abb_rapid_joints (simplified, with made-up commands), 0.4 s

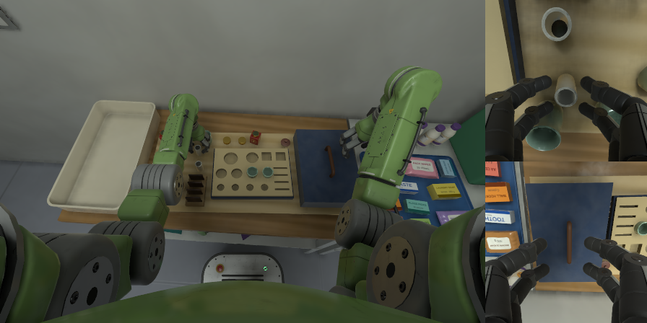R joints 23 -22 88 50 113 156 1, 448 -351 279, 0 0 -100, 0 100 0, 43, tips 18 -30 147, 18 30 147, -18 30 147, -18 -30 147. L joints -1 19 32 33 31 -101 -58, 588 192 65, -1 0 -100, 0 100 0, 33, tips 18 24 146, 18 -25 146, -18 -24 146, -18 25 146. Torso joints 797. Base. Head 0 62. Camera 99 0 864, 47 0 -88, 0 -100 0
T_ROB_R: MoveAbsJ [22.7,-22.1,88.1,49.7,113.2,155.8,0.5], v10, fine, tool0;
T_ROB_R: g_MoveTo 43.5;
T_ROB_R: Set_thumb [18.4,-29.9,146.8];
T_ROB_R: Set_index [18.4,29.5,146.9];
T_ROB_R: Set_middle [-18.4,29.6,146.9];
T_ROB_R: Set_ring [-18.4,-30.0,146.7];
T_ROB_L: MoveAbsJ [-0.7,18.8,32.1,32.9,31.3,-101.3,-58.0], v10, fine, tool0;
T_ROB_L: g_MoveTo 33.0;
T_ROB_L: Set_thumb [18.5,24.0,146.3];
T_ROB_L: Set_index [18.4,-25.0,145.9];
T_ROB_L: Set_middle [-18.4,-23.7,146.5];
T_ROB_L: Set_ring [-18.4,24.7,146.1];
Set_torso [796.8];
Set_base [0.0,0.0,0.0];
Set_head [0.1,62.0];

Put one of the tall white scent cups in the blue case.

T_ROB_R: g_MoveTo 43.9;
T_ROB_R: Set_thumb [18.4,-29.8,147.0];
T_ROB_R: Set_index [18.4,30.1,146.5];
T_ROB_R: Set_middle [-18.4,30.1,146.5];
T_ROB_R: Set_ring [-18.4,-29.5,147.0];
T_ROB_L: MoveAbsJ [-0.7,18.7,31.6,33.1,30.7,-100.2,-58.4], v20, fine, tool0;
T_ROB_L: g_MoveTo 20.1;
T_ROB_L: Set_thumb [18.5,16.4,144.2];
T_ROB_L: Set_index [18.4,-14.9,143.9];
T_ROB_L: Set_middle [-18.4,-12.4,143.5];
T_ROB_L: Set_ring [-18.4,14.2,144.1];
Set_base [0.1,0.0,0.0];
